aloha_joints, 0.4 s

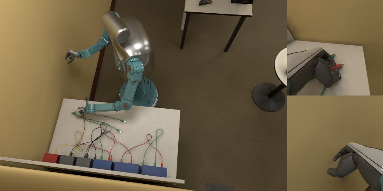R joints 20 13 -33 120 -37 -95 121, 520 -204 190, 81 14 -57, 17 -98 0, 17, tips 15 25 125, 15 70 125, 6 43 74. L joints 32 28 -34 75 44 -39 39, 584 187 7, 10 -55 -83, -98 -18 0, 0, tips 18 -35 106, 19 -56 108, 7 -44 70. Torso joints 382. Base. Camera 234 989 1781, -11 -37 -92, -92 39 -4
[0.554, 0.490, -0.589, 1.307, 0.765, -0.674, 0.686, 0.00, 0.018, -0.035, 0.106, 0.019, -0.056, 0.108, 0.007, -0.044, 0.070, 0.355, 0.221, -0.575, 2.095, -0.640, -1.661, 2.104, 0.18, 0.015, 0.025, 0.125, 0.015, 0.070, 0.125, 0.006, 0.043, 0.074, 0.382, 0.000, 0.000, 0.000]

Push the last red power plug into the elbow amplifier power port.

[0.350, 0.626, -0.406, 1.747, 0.447, -0.925, 1.143, 0.00, 0.019, -0.045, 0.100, 0.021, -0.046, 0.101, 0.007, -0.044, 0.065, 0.355, 0.221, -0.575, 2.093, -0.640, -1.659, 2.105, 0.17, 0.015, 0.025, 0.124, 0.015, 0.070, 0.125, 0.006, 0.043, 0.074, 0.382, 0.000, 0.000, 0.000]
